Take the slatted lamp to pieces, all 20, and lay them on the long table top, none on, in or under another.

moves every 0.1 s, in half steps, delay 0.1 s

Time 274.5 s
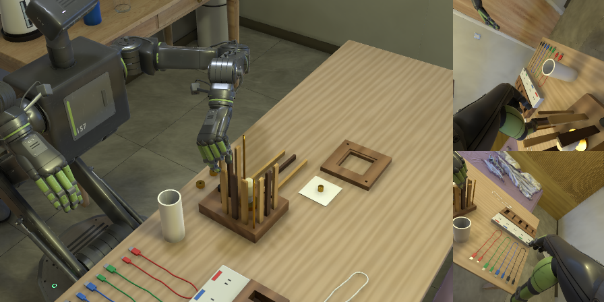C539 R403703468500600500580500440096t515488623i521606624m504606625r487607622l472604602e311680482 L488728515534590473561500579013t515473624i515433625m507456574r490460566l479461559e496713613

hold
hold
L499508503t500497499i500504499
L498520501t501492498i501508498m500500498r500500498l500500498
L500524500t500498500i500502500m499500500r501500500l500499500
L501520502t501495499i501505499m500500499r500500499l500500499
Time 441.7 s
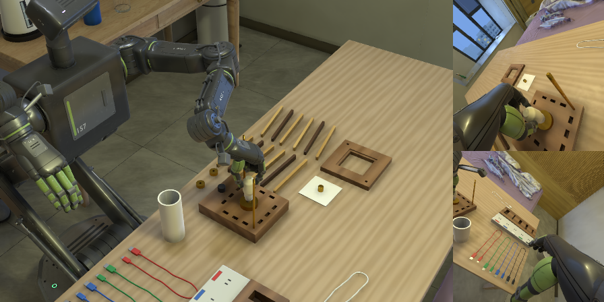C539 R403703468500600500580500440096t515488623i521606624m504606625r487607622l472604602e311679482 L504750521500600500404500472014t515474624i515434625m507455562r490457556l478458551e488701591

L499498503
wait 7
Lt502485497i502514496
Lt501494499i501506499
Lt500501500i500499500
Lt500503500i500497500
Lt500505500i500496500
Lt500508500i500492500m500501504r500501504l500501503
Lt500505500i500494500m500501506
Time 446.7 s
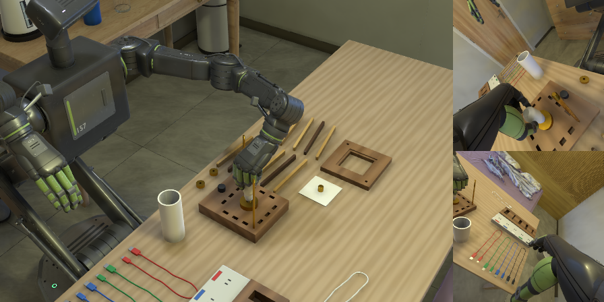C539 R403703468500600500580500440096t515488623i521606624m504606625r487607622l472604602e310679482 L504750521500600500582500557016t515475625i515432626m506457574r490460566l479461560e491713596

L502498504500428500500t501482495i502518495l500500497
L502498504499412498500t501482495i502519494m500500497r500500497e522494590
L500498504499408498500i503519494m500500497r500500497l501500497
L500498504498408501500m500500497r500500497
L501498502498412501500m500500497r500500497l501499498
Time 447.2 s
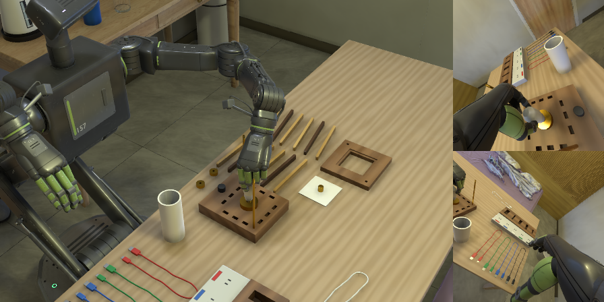C539 R403703468500600500580500440096t515488623i521606624m504606625r487607622l472604602e310679482 L504750521501600501530499595014t515474624i515434626m506456570r490460562l479461556e497713615

L499498503500414500500m500500497r500499497l500500498
L499500503500412500500
L499500503500410500500t503483495m500500497r500499498l500500498e497484482
L499498503502408499500
L499500503502404499500
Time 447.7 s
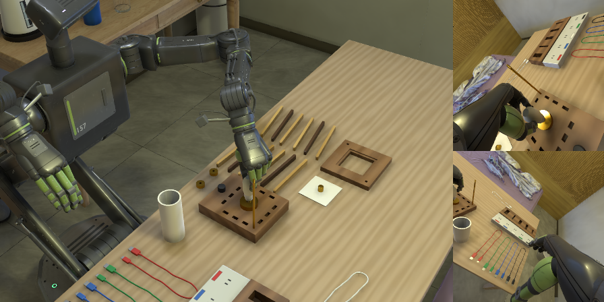C539 R403703468500600500580500440096t515488623i521606624m504606625r487607622l472604602e310679482 L504750521499600500450500587013t514474624i516434626m507456566r490459558l479460553e497707619

L499500503502402499500m500499498r499499499l500499499
L499500503502400499500e478474420
L498500501502404499500
L498500501502412499500r500499499l500499499e470484422
L499498503502428499500
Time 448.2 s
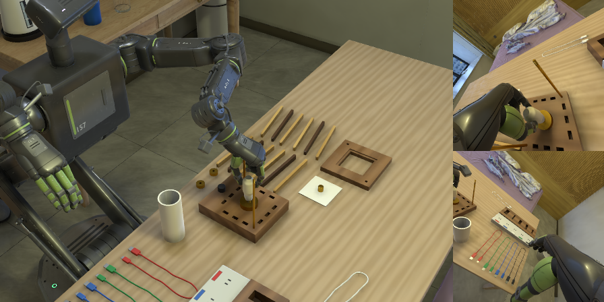C539 R403703468500600500580500440096t515488623i521606624m504606625r487607622l472604602e310679482 L504750521500600499401500515014t515474624i516434626m507455563r490458557l478459552e492702602

L499494503502446499500
L499492503503466501500
L499494503502484499500
L498496505500496500500
hold
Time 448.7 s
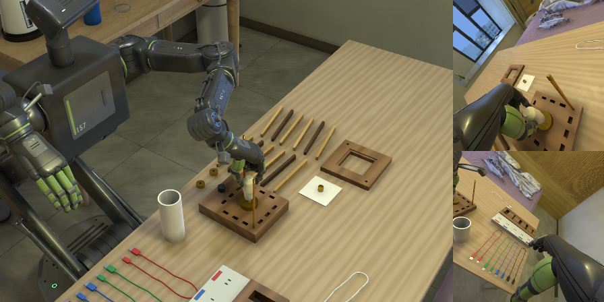C539 R403703468500600500580500440096t515488623i521606624m504606625r487607622l472604602e310679482 L504749521500600500404500472014t515474624i516434626m507455563r490458556l478458551e488701591

hold
L500492500
L500484500
L501474502
L499468503e491470499
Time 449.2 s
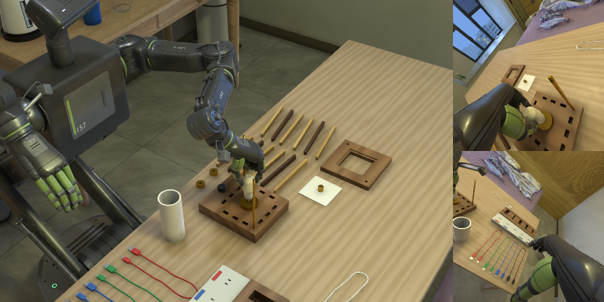C539 R403703468500600500580500440096t515488623i521606624m504606625r487607622l472604602e310679482 L504748521500600500404500473014t515474624i516434626m507455563r490458556l478458551e488700591

L499460503e487458499
L499448503
L500428504e482450499
L502414506e477438503
L511416517
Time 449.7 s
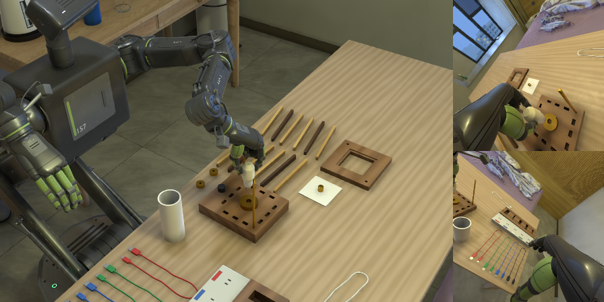C539 R403703468500600500580500440096t515488623i521606624m504606625r487607622l472604602e311679482 L504735521500600500404500473014t515474624i516434626m507455563r490458556l478458551e484690591

L524430531497498499500e495456530
L541450552495498498500e505460554
L554464569492498497500
L553484578490496497500
L549494582488494496500e526502591
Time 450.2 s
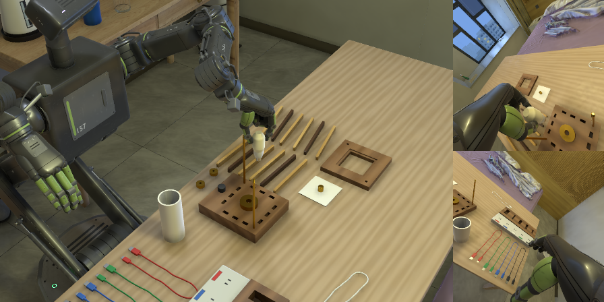C539 R403703468500600500580500440096t515488623i521606624m504606625r487607622l472604602e311679482 L512719531501600497404500472014t515474624i516434626m507455563r490458556l478458551e484679602

L544502586487494495500
L540506587485494495500
L541510589485494495500
L541512589487494495500
L539512590487494495500e499526598
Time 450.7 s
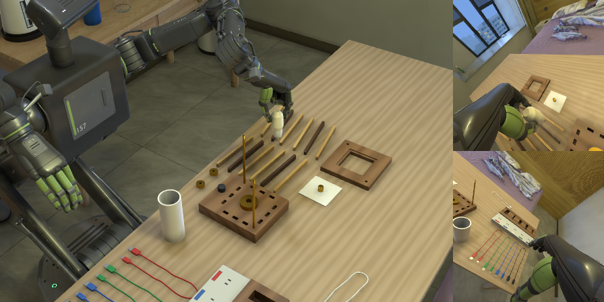C539 R403703468500600500580500440096t515488623i521606624m504606625r487607622l472604602e310679482 L525720553506599484406500466014t515474624i516434626m507455563r490458556l478458551e491683629

L539510590485494495500
L541510589485494495500
L541512589487494495500
L542518587487494495500
L541522585487494495500
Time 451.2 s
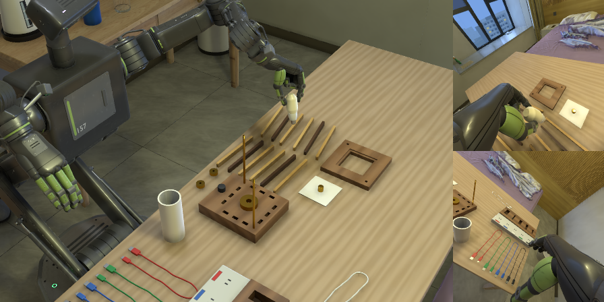C539 R403703469500600500580500440096t515488623i521606624m504606625r487607622l472604602e310679482 L536723577512595472408500461014t515474624i516434626m507455563r490458556l478458551e489692654

L542528582486492493500
L542532580486492493500
L542534580488494492500
L543532579488494492500
L543532579486492493500
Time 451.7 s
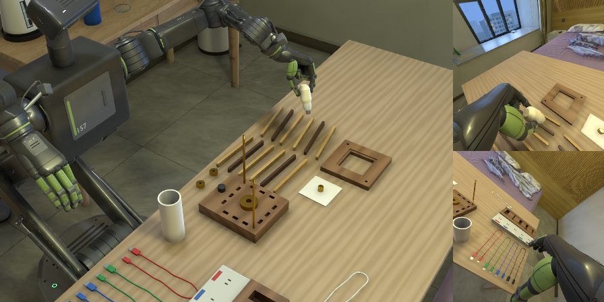C539 R403703469500600500580500440096t515488623i521606624m504606625r487607622l472604602e310679482 L548731599520590461410501456014t515474624i516434626m507455563r490458556l478458551e482705673

L543532579486492493500
L543536579488494492500
L543536578488494492500
L543534578486492493500
L542532576486492493500
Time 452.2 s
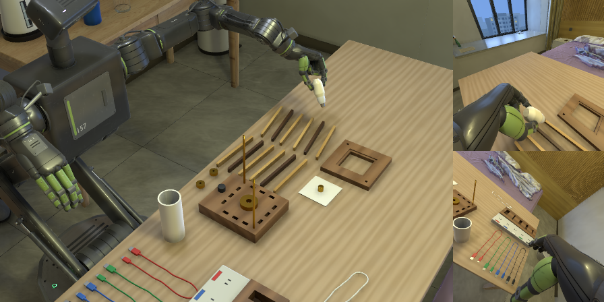C539 R403703469500600500580500440096t515488623i521606624m504606625r487607622l472604602e310679482 L560741620528583452413501450014t515474624i516434626m507455563r490458556l478458551e472714685

L543534578486492493500
L539538573489494494500
L529552555491496495500
L518562534494496496500
L509562516
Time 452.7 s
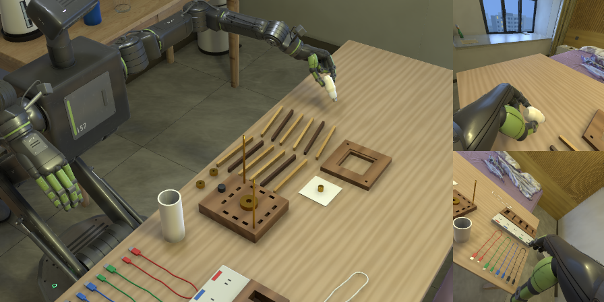C539 R403703469500600500580500440096t515488623i521606624m504606625r487607622l472604602e310679482 L571752639535575445416500446014t515474624i516434626m507455563r490458556l478458551e467717690

L503550503
L499526498
L499506498
hold
hold
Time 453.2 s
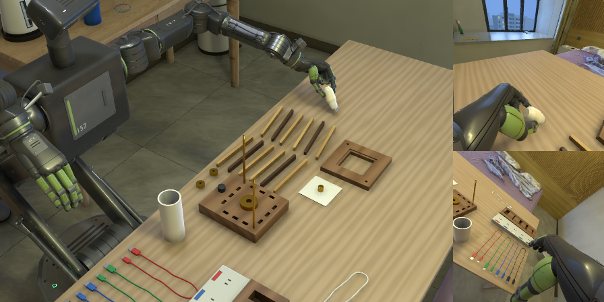C539 R403703469500600500580500440096t515488623i521606624m504606625r487607622l472604602e310679482 L572762641537574444417500444014t515474624i516434626m507455563r490458556l478458551e467717690

hold
hold
L500498496
L500498494
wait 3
L500506500
L498516501
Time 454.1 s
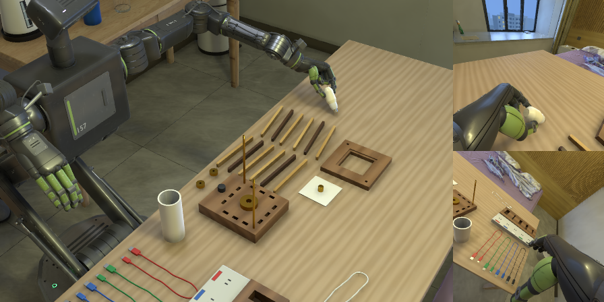C539 R403703469500600500580500440096t515488623i521606624m504606625r487607622l472604602e310679482 L572762640537574444417500444014t515474624i516434626m507455563r490458556l478458551e467717689

L496518506
L491516510
L488516513
L490516513
L492518512
